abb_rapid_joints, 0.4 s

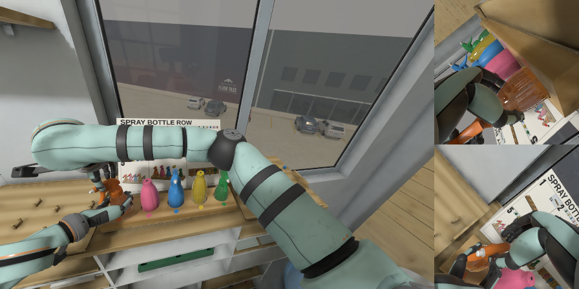R joints 110 27 -74 79 100 -112 125, 588 36 167, 0 -1 -100, 97 -25 0, 34, tips 16 16 105, 18 63 105, 3 62 105. L joints 63 51 -60 106 24 -15 -29, 596 19 86, 93 -29 -22, 30 96 0, 34, tips 13 -14 104, 17 -64 105, 2 -57 105. Torso joints 185. Base. Head -31 19. Camera 182 -48 490, 72 -49 -49, -51 -85 11
T_ROB_R: MoveAbsJ [110.1,26.8,-74.4,78.9,99.8,-112.1,125.0], vmax, fine, tool0;
T_ROB_R: g_MoveTo 33.8;
T_ROB_R: Set_thumb [15.8,15.9,104.6];
T_ROB_R: Set_index [17.8,63.0,105.4];
T_ROB_R: Set_middle [3.2,61.7,105.1];
T_ROB_L: MoveAbsJ [63.3,50.9,-59.9,106.3,24.3,-15.5,-29.0], vmax, fine, tool0;
T_ROB_L: g_MoveTo 33.8;
T_ROB_L: Set_thumb [13.4,-14.0,104.3];
T_ROB_L: Set_index [16.9,-64.2,105.0];
T_ROB_L: Set_middle [2.4,-56.6,105.3];
Set_torso [185.4];
Set_base [0.0,0.0,0.0];
Set_head [-31.4,19.3];

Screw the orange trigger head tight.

T_ROB_R: MoveAbsJ [101.7,33.0,-65.1,86.3,90.9,-97.4,91.8], vmax, fine, tool0;
T_ROB_R: g_MoveTo 10.1;
T_ROB_R: Set_thumb [14.9,33.3,100.3];
T_ROB_R: Set_index [17.8,51.1,103.4];
T_ROB_R: Set_middle [3.8,57.2,103.8];
T_ROB_L: MoveAbsJ [62.2,50.5,-59.0,106.9,23.8,-16.9,-28.6], vmax, fine, tool0;
T_ROB_L: g_MoveTo 38.8;
T_ROB_L: Set_thumb [13.8,-12.7,104.1];
T_ROB_L: Set_index [18.3,-67.9,105.1];
T_ROB_L: Set_middle [1.8,-60.1,104.7];
